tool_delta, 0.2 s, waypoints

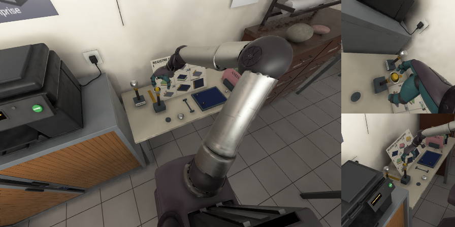R -54 529 561, 0 100 0, -94 0 33, 71, tips 15 4 124, 24 90 126, 6 90 126, -10 40 66, -21 40 59. Camera 776, 0 82 57, 100 0 0

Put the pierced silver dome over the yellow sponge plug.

R505461510500500500501t500500501i500500500m500500500l500500500
